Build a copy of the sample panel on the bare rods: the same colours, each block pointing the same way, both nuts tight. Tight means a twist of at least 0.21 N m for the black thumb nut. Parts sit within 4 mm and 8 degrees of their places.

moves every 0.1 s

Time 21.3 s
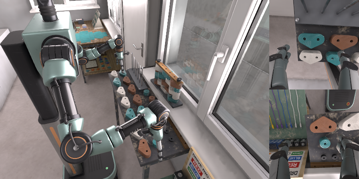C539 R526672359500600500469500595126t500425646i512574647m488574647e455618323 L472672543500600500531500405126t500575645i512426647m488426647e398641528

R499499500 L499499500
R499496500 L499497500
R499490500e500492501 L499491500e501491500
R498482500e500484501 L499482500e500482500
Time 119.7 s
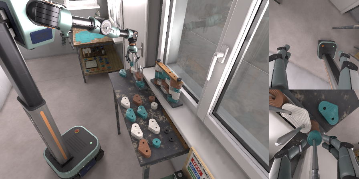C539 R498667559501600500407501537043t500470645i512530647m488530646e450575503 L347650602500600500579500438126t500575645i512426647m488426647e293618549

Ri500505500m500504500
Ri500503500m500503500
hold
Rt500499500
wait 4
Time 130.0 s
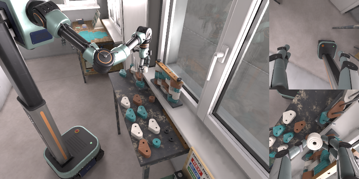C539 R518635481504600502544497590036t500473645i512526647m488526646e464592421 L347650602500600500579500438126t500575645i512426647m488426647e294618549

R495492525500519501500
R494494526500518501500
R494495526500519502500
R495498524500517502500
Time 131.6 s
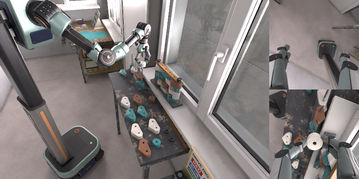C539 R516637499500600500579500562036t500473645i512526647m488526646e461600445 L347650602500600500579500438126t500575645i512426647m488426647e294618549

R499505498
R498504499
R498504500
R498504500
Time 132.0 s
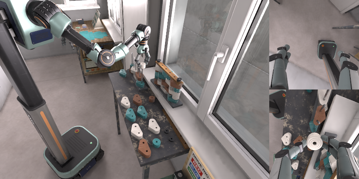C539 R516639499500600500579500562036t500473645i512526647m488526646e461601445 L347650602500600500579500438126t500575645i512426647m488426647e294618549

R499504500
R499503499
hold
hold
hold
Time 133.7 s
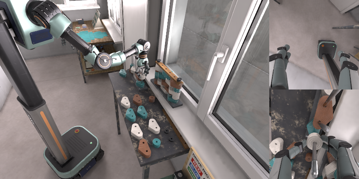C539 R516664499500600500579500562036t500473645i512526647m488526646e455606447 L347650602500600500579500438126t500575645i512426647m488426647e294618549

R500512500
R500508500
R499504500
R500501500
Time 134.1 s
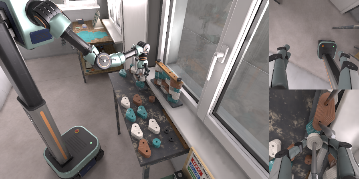C539 R516667499500600500579500562036t500473645i512526647m488526646e454607448 L347650602500600500579500438126t500575645i512426647m488426647e294618549

hold
hold
R500499499
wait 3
Rt500513496i500489497m500489497
Rt500506499i500495499m500496499
Rt500499500i500501500m500501500
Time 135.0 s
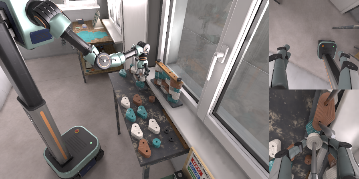C539 R516667499500600500579500562037t500472645i512526647m488526646e454607448 L347650602500600500579500438126t500575645i512426647m488426647e294618549

Rt500498500i500502500m500502500
Rt500498500i500503500m500503500
Rt500497500i500504500m500504500
Rt500495500i500507500m500506500
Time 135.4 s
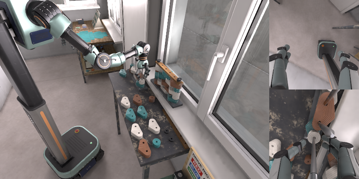C539 R516667499501600500579499562044t500468645i512530647m488530646e454607448 L347650602500600500579500438126t500575645i512426647m488426647e294618549

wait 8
R499500500
hold
hold
R499494499t500497500i500502500m500503501
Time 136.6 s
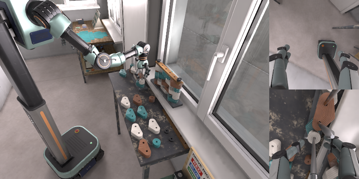C539 R516667499500600500579499562052t500465645i512534647m488534646e454607449 L347650602500600500579500438126t500575645i512426647m488426647e294618549

R500486499t500494500i500506500m500506501
R500476499
R499468498
R498460497
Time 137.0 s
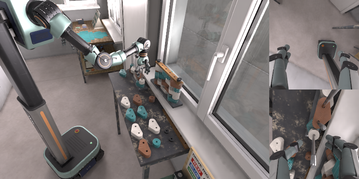C539 R516660499500600500579499562062t500460645i512539647m488539647e456606447 L347650602500600500579500438126t500575645i512426647m488426647e294618549

R496455495500501500500
R490454489501503498500
R484461481501504496500
R476477472502505495500
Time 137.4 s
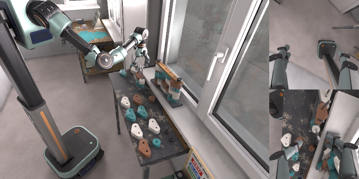C539 R513641495504600501581496559063t500459645i512540647m488539647e459602436 L347650602500600500579500438126t500575645i512426647m488426647e294618549

R471493465502506495500
R469506461502507497500
R471514461502507499500 L499498499
R474521463501507501500
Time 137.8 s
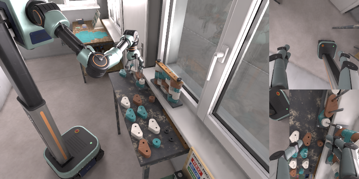C539 R501642479511599503585489551063t500459645i512540647m488539647e459589407 L347650602500600500579500438126t500575645i512426647m488426647e294618549

R476525465501507502500
R478527467501507504500
R480528470500507504500
R482532470499507504500
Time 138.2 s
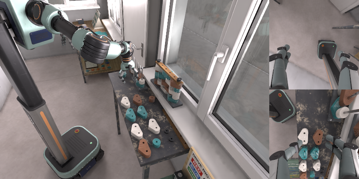C539 R492653465507600502590493542063t500459645i512540647m488539647e464562396 L347650602500600500579500438126t500575645i512426647m488426647e294618549

R483534472499506504500
R486535475499506504500
R489536479500505503500
R491535484500504503500
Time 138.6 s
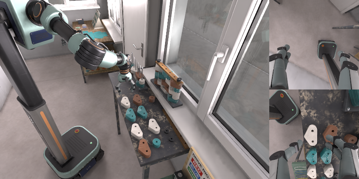C539 R487669455502600501594498534063t500459645i512540647m488539647e457571392 L347650602500600500579500438126t500575645i512426647m488426647e294618549

R493531489
R495527495499502501500
R498519498
R499511500
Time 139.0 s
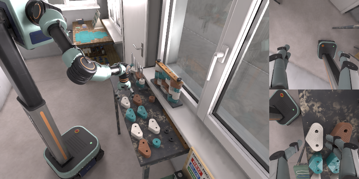C539 R485680452499600500595501531063t500459645i512540647m488539647e446588392 L347650602500600500579500438126t500575645i512426647m488426647e294618549

hold
hold
hold
R499499499
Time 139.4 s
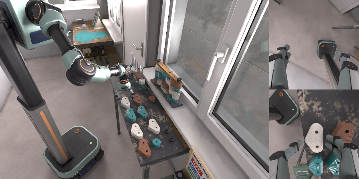C539 R485681452500600500595500531063t500459645i512540647m488539647e445589393 L347650602500600500579500438126t500575645i512426647m488426647e294618549

hold
R499501499 L499500500
R499502499
R498503499
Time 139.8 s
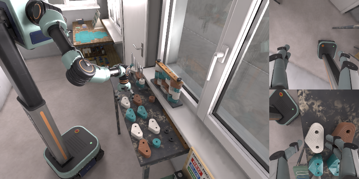C539 R485682452500600500595500531063t500459645i512540647m488539647e445590393 L347650602500600500579500438126t500575645i512426647m488426647e294618549

R498504499
R498505500
R499506500
R499505500
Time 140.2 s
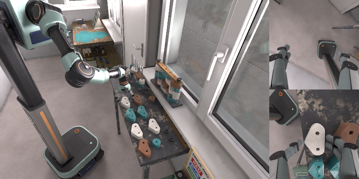C539 R485685452500600500595500531063t500459645i512540647m488539647e443592394 L347650602500600500579500438126t500575645i512426647m488426647e294618549

R499505500
R499504500
R500503500
hold
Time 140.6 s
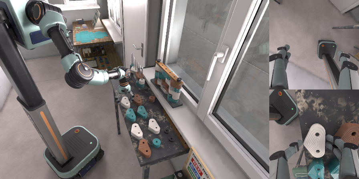C539 R485687452500600500595500532063t500459645i512540647m488539647e442595395 L347650602500600500579500438126t500575645i512426647m488426647e294618549

R499500499
hold
hold
Rt500505500i500495500m500495500
hold
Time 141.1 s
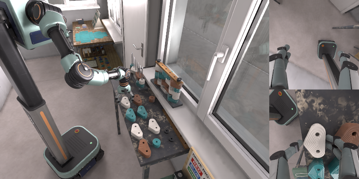C539 R485687452500600500595500531059t500461645i512538647m488537647e441595395 L347650602500600500579500438126t500575645i512426647m488426647e294618549

Rt500505500i500495500m500495500
Rt500505500i500495500m500499499
Ri500497499m500496499
Rt500512498i500491499m500489498
Rt500520495i500484497m500483497
Rt500522494i500483496m500482496
Rt500523494i500482496m500481496
R499497500
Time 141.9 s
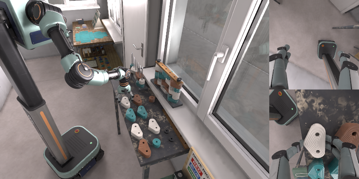C539 R485687452500600500595500531052t500465645i512534646m488534646e441595395 L347650602500600500579500438126t500575645i512426647m488426647e294618549

R499492500
R499485500
R500477501500500499500
R501470504
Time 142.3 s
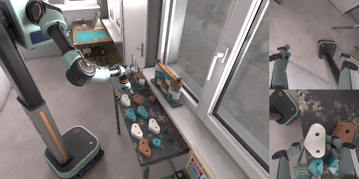C539 R485680453501600500595499531052t500465645i512534646m488534646e445589393 L347650602500600500579500438126t500575645i512426647m488426647e294618549

R503462510501500498500
R505458515501500497500
R506459519501500497500
R507460523502500497500
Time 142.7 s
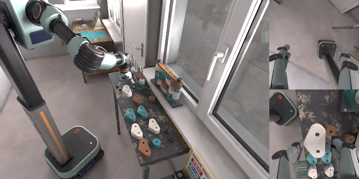C539 R488664459505600501595495531052t500465645i512534646m488534646e457572392 L347650602500600500579500438126t500575645i512426647m488426647e294618549

R507462526502500496500
R508462529502500496500
R510466530502500496500
R511468531502500496500
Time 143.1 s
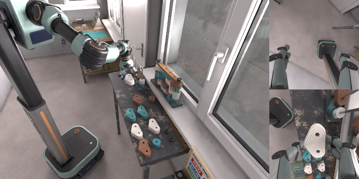C539 R492651470510599504594490531052t500465645i512534646m488534646e461571396 L347650602500600500579500438126t500575645i512426647m488426647e294618549

R511470533502500497500
R512471535501500497500
R513474537
R515478537500500500500
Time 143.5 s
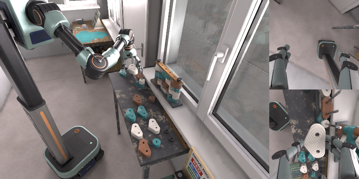C539 R498638487513599506594486531052t500465645i512534646m488534646e457593410 L347650602500600500579500438126t500575645i512426647m488426647e294618549

R521483538499500503500
R524489535498500505500
R524494530497500506500
R522498522496500506500
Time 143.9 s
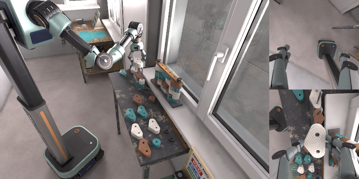C539 R507635500506600503595494531052t500465645i512534646m488534646e458604439 L347650602500600500579500438126t500575645i512426647m488426647e294618549

R516502514497500505500
R509504507498500503500
R504503502
hold
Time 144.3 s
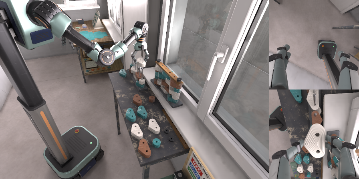C539 R512637505500600499595501531052t500465645i512534646m488534646e459602451 L347650602500600500579500438126t500575645i512426647m488426647e293618549

hold
hold
hold
R498499499
R497500498
